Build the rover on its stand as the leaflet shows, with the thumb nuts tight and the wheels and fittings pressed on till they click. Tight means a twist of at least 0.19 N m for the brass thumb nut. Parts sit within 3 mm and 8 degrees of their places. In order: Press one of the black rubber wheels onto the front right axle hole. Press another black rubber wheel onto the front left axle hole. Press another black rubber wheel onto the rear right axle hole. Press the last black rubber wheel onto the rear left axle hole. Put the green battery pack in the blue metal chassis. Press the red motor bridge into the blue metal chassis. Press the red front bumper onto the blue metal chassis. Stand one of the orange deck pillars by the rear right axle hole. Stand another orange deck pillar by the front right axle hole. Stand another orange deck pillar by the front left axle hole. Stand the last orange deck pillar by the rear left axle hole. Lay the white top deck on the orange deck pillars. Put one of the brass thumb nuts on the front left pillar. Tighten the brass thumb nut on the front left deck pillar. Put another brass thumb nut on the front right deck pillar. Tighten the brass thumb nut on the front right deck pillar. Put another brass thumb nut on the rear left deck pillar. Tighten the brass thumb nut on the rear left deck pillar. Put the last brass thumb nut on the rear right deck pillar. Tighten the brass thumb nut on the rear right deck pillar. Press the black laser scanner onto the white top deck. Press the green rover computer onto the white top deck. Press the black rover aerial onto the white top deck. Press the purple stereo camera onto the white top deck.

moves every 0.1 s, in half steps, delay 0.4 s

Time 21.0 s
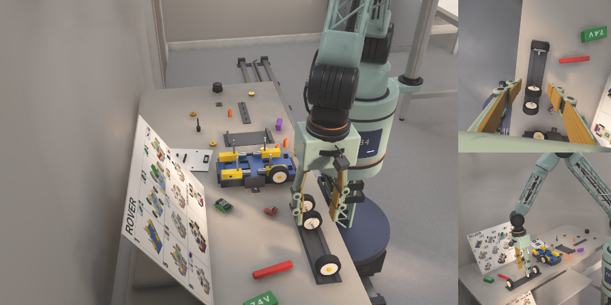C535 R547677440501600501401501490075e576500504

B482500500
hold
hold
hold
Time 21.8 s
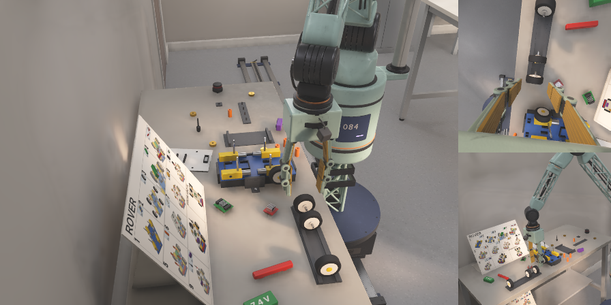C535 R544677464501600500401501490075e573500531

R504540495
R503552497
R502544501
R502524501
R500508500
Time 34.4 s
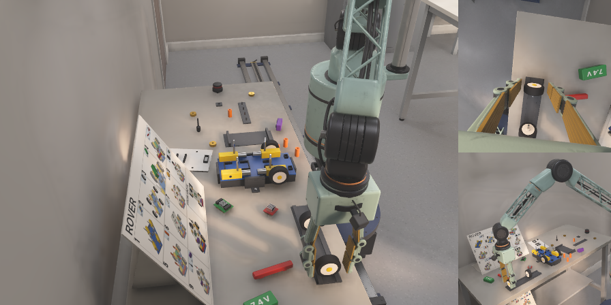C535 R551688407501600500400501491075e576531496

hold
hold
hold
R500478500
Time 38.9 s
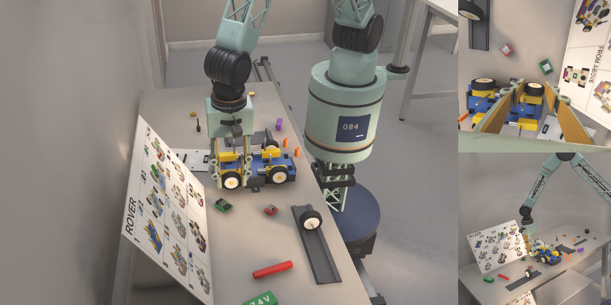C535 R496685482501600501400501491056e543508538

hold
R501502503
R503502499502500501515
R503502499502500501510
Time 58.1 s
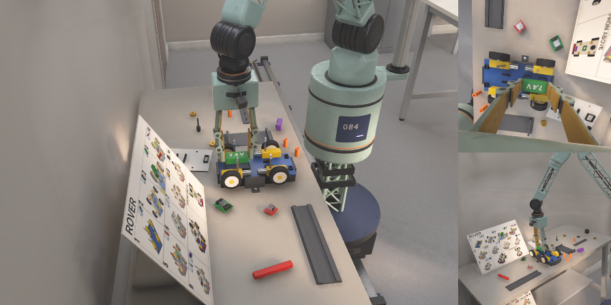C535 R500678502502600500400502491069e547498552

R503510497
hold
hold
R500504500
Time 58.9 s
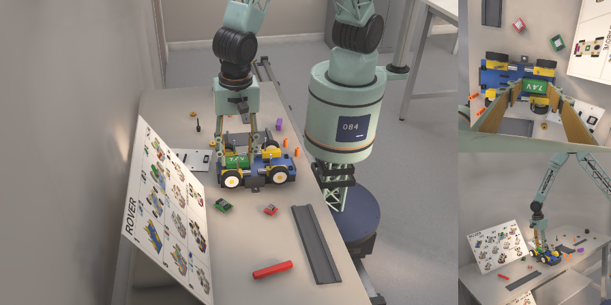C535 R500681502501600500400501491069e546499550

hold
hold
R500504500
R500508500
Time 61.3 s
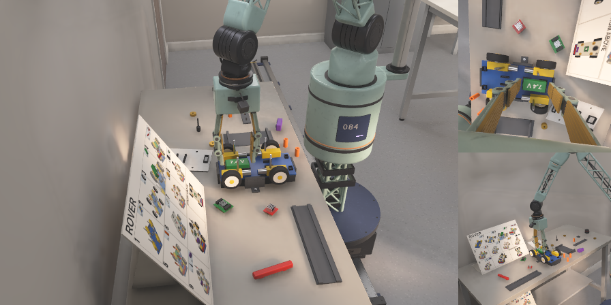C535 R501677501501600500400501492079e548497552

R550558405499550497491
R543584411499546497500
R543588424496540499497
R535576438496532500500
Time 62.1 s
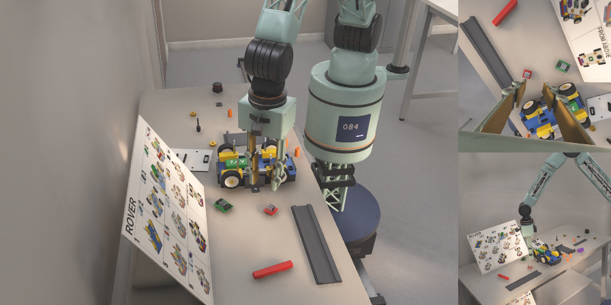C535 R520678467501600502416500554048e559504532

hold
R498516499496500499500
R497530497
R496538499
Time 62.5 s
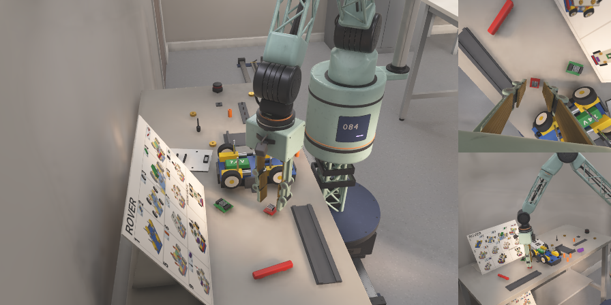C535 R523686462501600501422500563048e559509525

R499532502
R499518502
hold
hold
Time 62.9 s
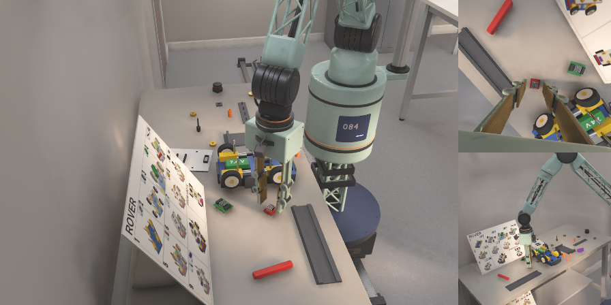C535 R523689462501600499422502563048e558511524

R500500500499500502469
hold
hold
hold
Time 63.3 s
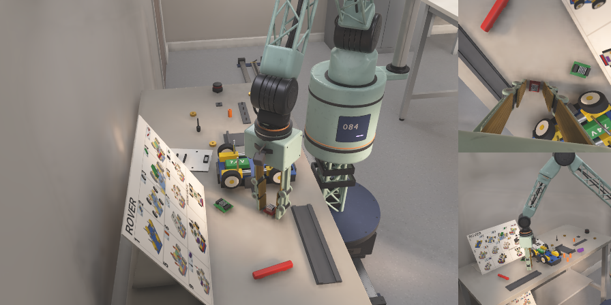C535 R522694462502600499422502563048e556513522

hold
hold
hold
hold
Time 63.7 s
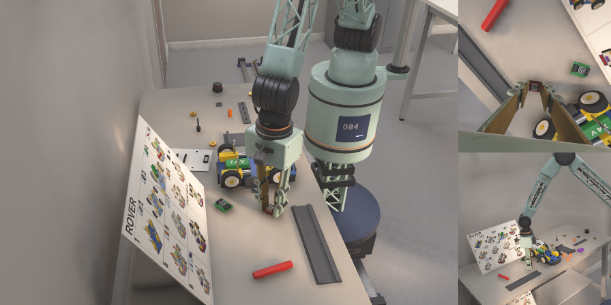C535 R522693462501600499422502563029e556513522

R500478500
R500460500
R500466500
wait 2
R500500500
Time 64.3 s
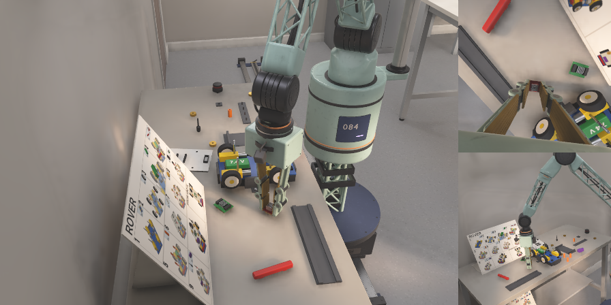C535 R522691462501600498422502563028e557512523

hold
hold
R500482517500492500500
R500462534500482500500
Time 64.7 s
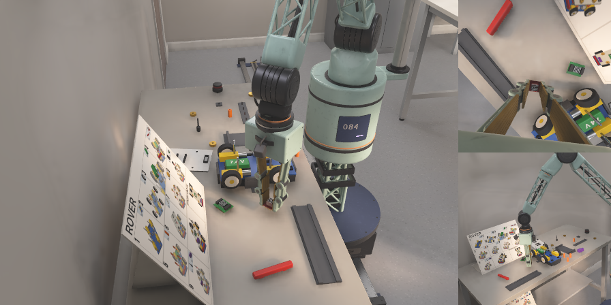C535 R522688462501600499422501563028e558510525

R503438555500472500500
R504430565503466499500
R502424575504462500500
R501424584504458500500
R502434594505454498500
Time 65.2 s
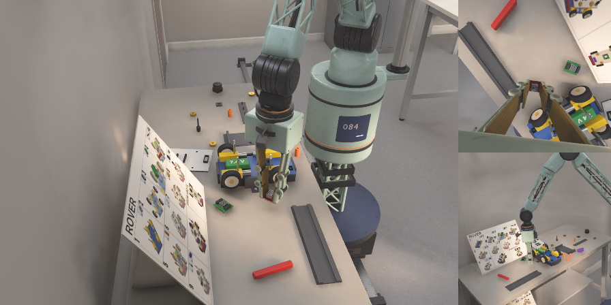C535 R523682466500600498417502555028e559507529

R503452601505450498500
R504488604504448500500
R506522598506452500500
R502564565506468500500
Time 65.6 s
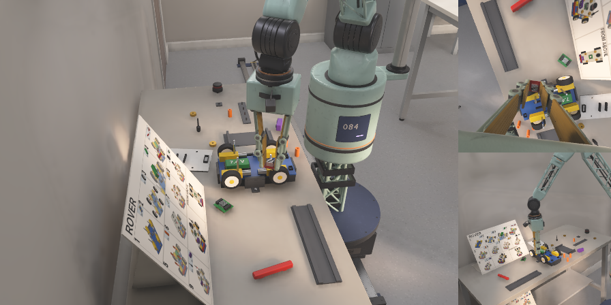C535 R523667483500600497404501529028e565493546

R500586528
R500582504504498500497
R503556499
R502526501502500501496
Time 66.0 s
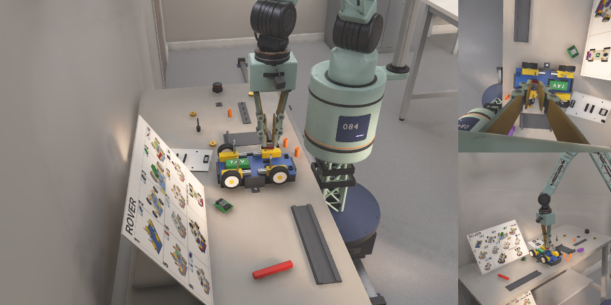C535 R524666504501600498400501493018e567486560

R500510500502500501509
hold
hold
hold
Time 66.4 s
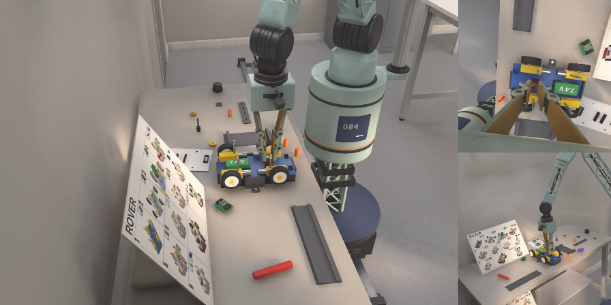C535 R524681505502600500400502491017e559493551

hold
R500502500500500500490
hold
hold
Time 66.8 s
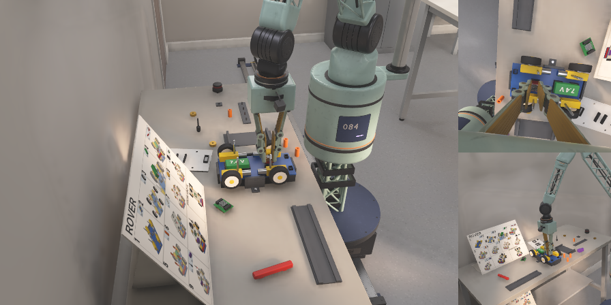C535 R524681505501600501400501491018e559494550

hold
hold
hold
R501496498
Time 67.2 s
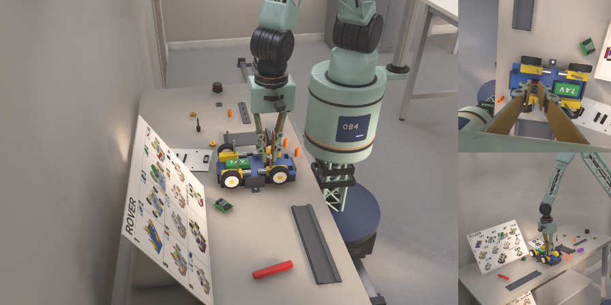C535 R524681505501600501400501490017e559494550

R500494496
R500494496499502502500
hold
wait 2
R500502500499498497500
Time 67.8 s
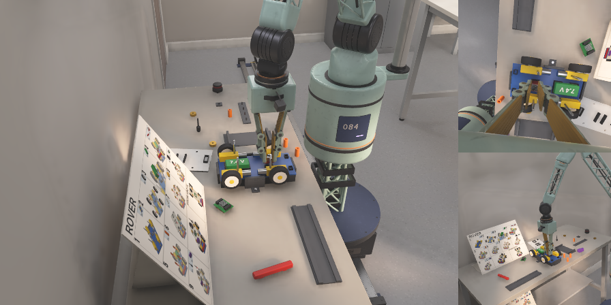C535 R524681505501600501400501491016e559493550

R500504500
R500508500
R500510500
R500510500
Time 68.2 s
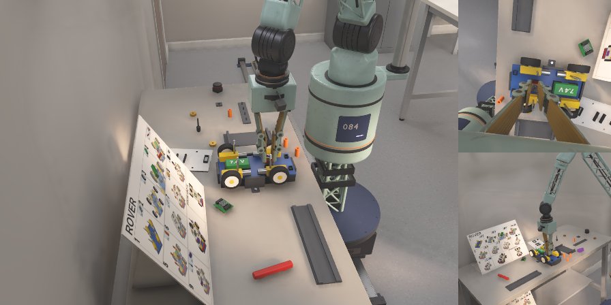C535 R524680504500600500400501491016e559493550

R500506500
hold
hold
R500510500
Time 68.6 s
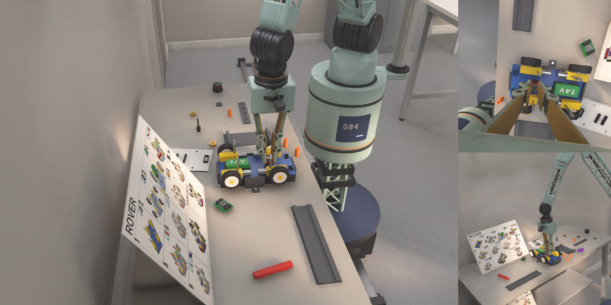C535 R524682504502600500400502491016e558494550

R500518500
hold
hold
R500506500
R500502500500500500514
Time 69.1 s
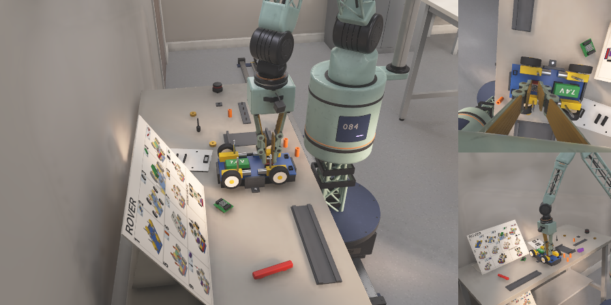C535 R524682504502600500400501490016e558494549

R500500500500500500513
hold
hold
hold
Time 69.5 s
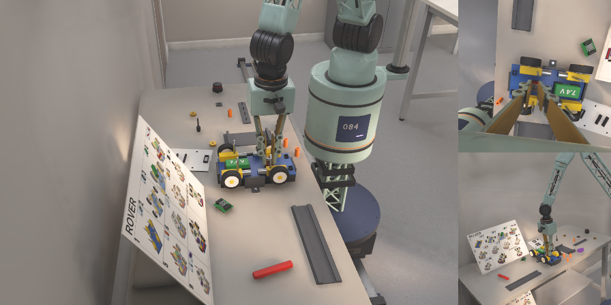C535 R524683504502600500400502490016e558495549

hold
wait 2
R501474498
R501444498
R500412494500502500500
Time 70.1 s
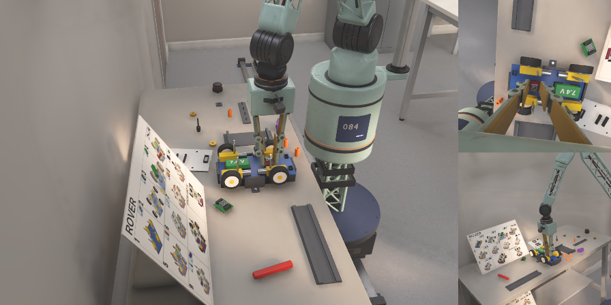C535 R524683504501600500400501490030e558495549

R497406480500508500500
R496432441503524499500
R495470402503540499504
R495508381503546499500
R495522381500548500500
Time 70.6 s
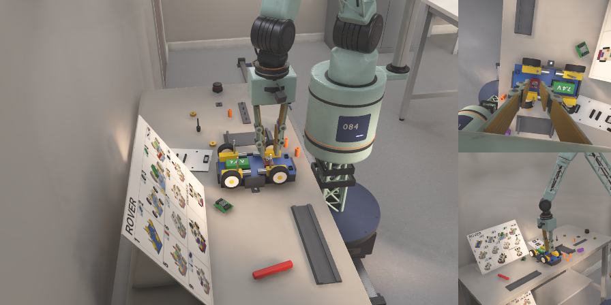C535 R524672504501600499400501491030e563489556

R493530380498548499497
R494534378496546499500
R495534379496546500500
R497534382495546502500
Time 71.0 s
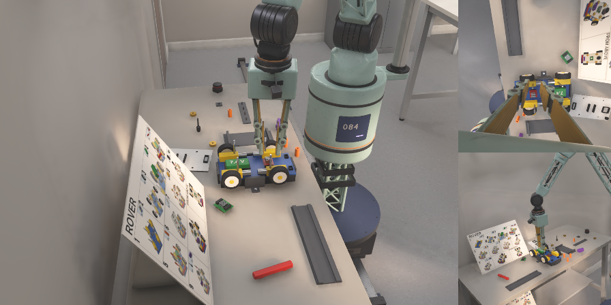C535 R523664487501600501401501516034e566490551

R497536382495548502500
R497536382495546502500
R495536381496546500500
R495538381496546500505
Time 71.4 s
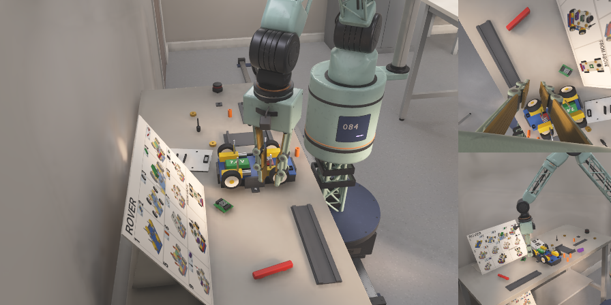C535 R522670462502600502412501548031e563502533

R492540384493546502500
R493538391493544502500
R495532409495536502500
R498528431495526502497
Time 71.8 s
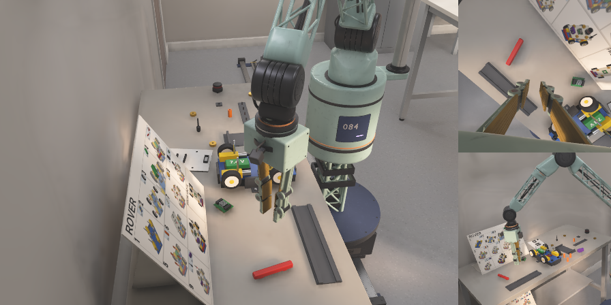C535 R521676437501600502434499575031e561516516

R501516462493514502500
hold
R501500498
hold
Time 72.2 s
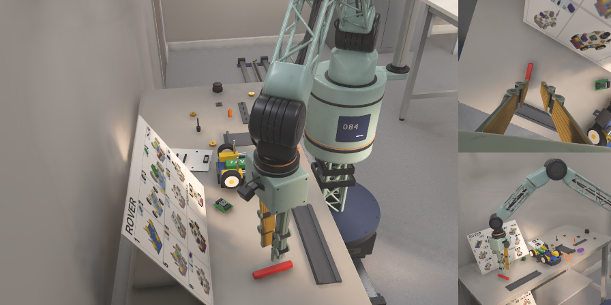C535 R519684415501600502461499592036e559533501

hold
hold
R502514501
R504530501
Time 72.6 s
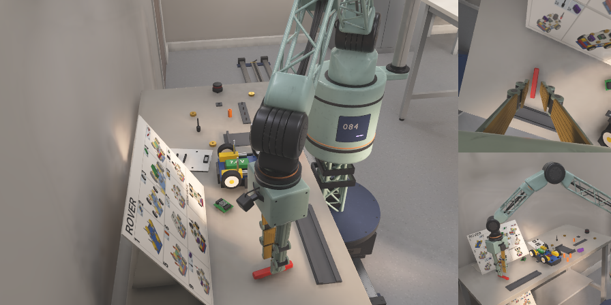C535 R519686410501600500466500594033e559535499

R501536503
R499528502
R497516501
R500506500
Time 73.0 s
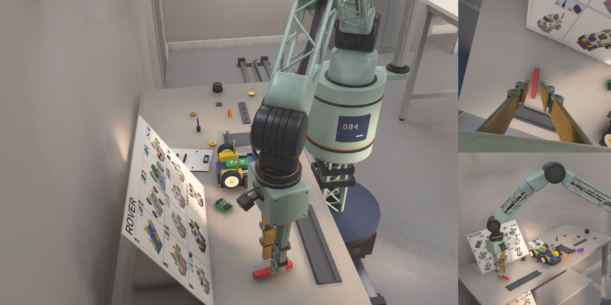C535 R520687410501600499466501594033e559535499

hold
R500498500499500502467
hold
hold
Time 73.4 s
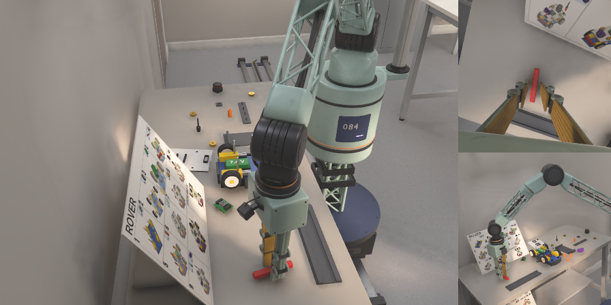C535 R520692411501600499466501594033e558538497

hold
hold
hold
hold
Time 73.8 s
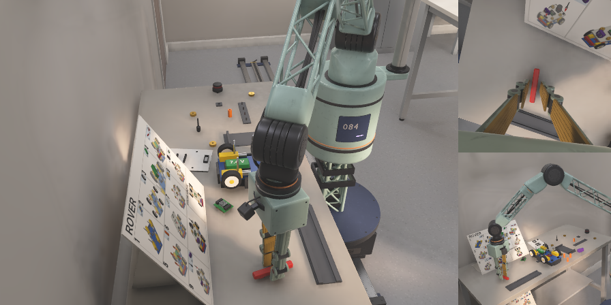C535 R520693411500600499466501594026e558538498

hold
R501480498
R501462498
R502466501
R500488500
hold
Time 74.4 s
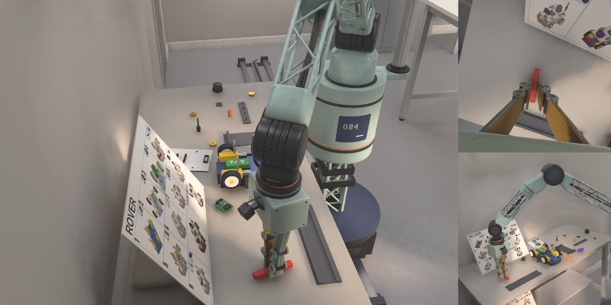C535 R520692411500600499466501594014e558538498

hold
hold
hold
R504494523500490500500
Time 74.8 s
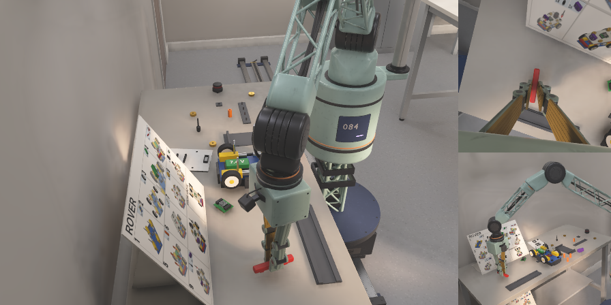C535 R520687411500600499466501594014e559535499

R509486550500480500500
R516478578498470499500
R521474593501464498500
R521474604504460500500
R519472609507458498500
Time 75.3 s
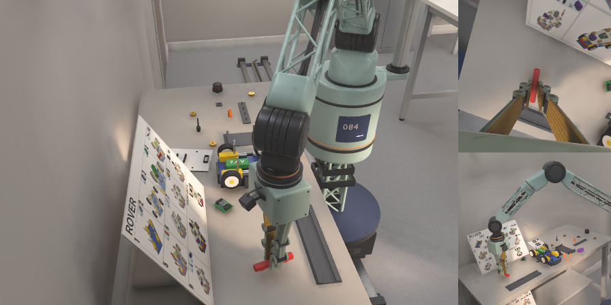C535 R520687413500600499461501592014e559534500

R521472612507456498500
R521470612505458498500
R522470613505458498500
R521470610507458498500
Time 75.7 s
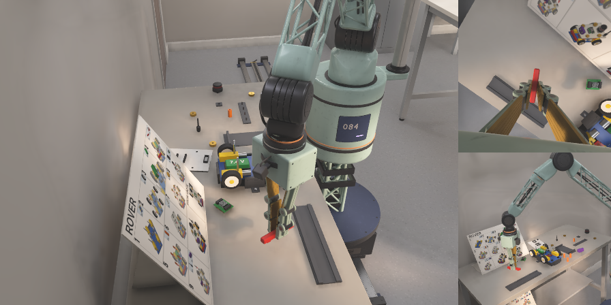C535 R525681434499600497438502578014e562519512

R521472610507456498500
R521474610507456498500
R523480611505456498500
R529486613504456500500
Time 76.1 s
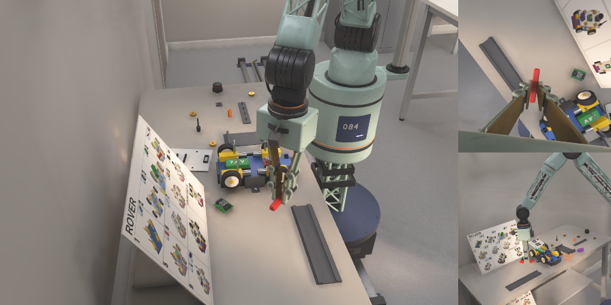C535 R529675457500600497416502555014e565505528

R530492615506456500500
R529498613506458500500
R521520599507462498500
R516540578505470498500
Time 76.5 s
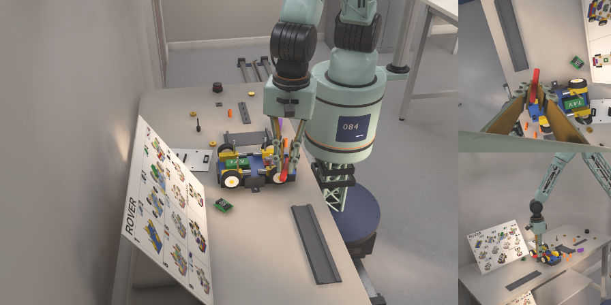C535 R534670481501600497403501525014e569493543

R506554543505482498500
R501550515
R501532498
R501510498
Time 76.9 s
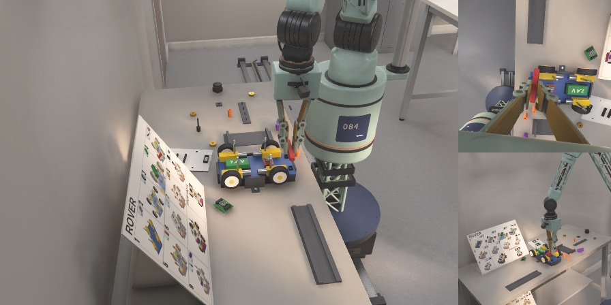C535 R540672503500600498400500495014e572486556

hold
hold
hold
hold
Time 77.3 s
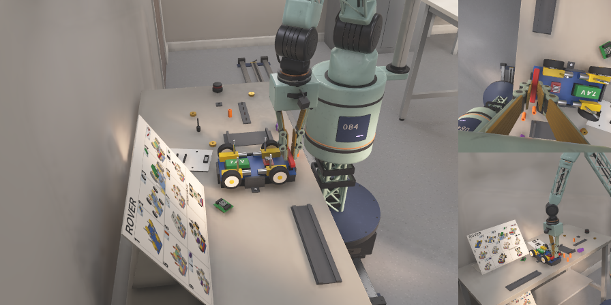C535 R540681507502600501400502490014e567490550

R498502499
R499506497
R499510497
R501512498
R502508501
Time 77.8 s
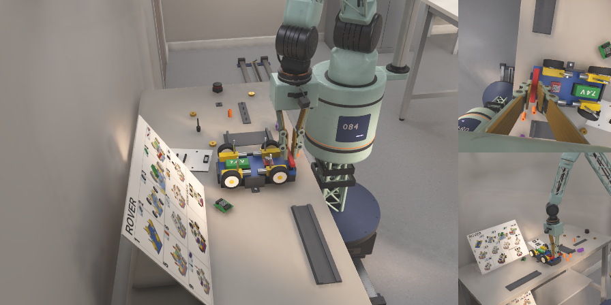C535 R540681507501600500400501490014e568490551

hold
R500504500502500501500
hold
hold
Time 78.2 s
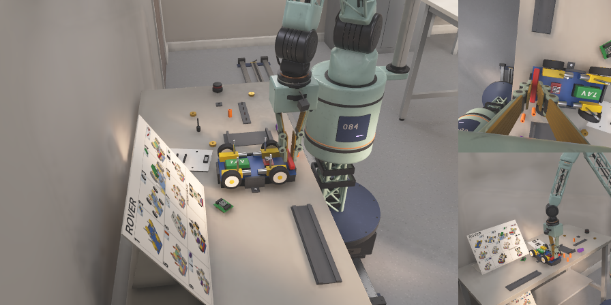C535 R540682506501600500400501490014e567491549

R502512501
R501518503
hold
hold
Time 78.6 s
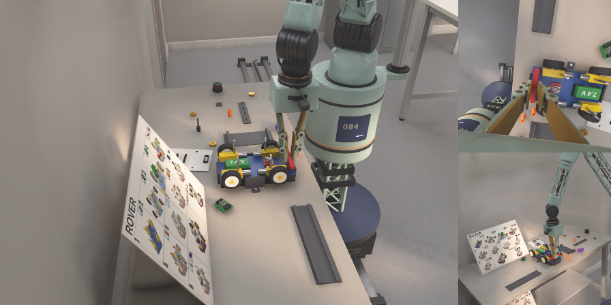C535 R540682506501600500400501491014e567491549

hold
R502504501
R502502501501500498514
R502500501501500498510
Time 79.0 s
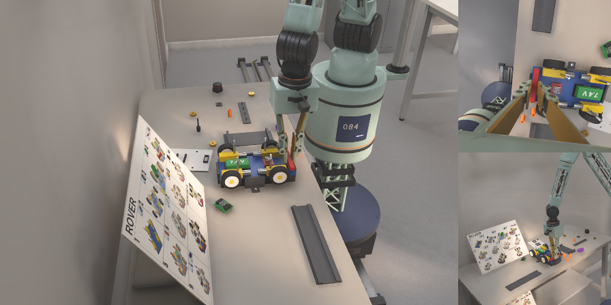C535 R540684507501600500400501491015e566492548

hold
hold
hold
hold
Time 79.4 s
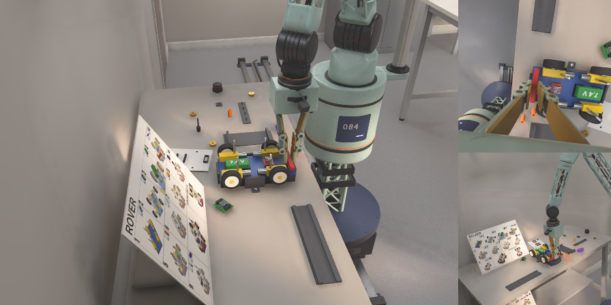C535 R540684507501600500400501490014e566492548

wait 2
R499474504
R497446509
R488420526
R478418543500500500504
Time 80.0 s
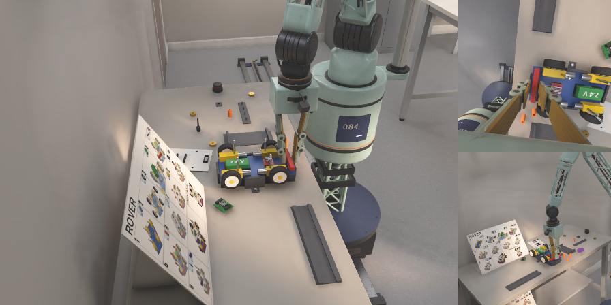C535 R540684507501600500400501491025e566492548

R462432569
R452460589
R444496599
R445516603
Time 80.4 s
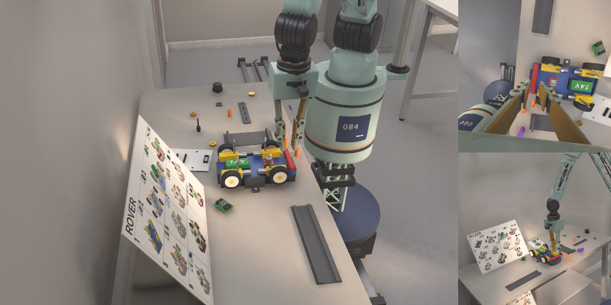C535 R538672510501600500400501490025e571486557

R444526605
R445528608
R445528608
R444528607505502504504
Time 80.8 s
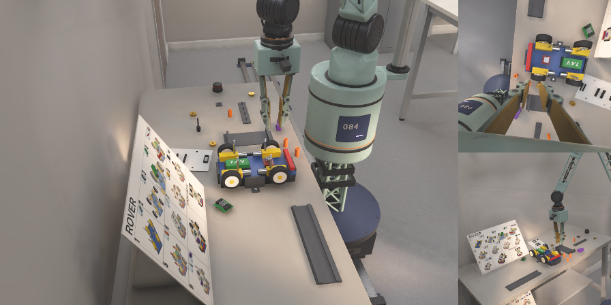C535 R530664526502600498400502490029e571480574

R445528608
R448526607
R447528604
R449528605
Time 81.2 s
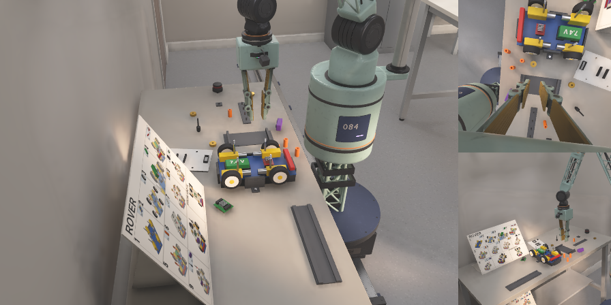C535 R516671551503600498400502490029e561481582

R449530603
R453530600
R460530581
R470528557
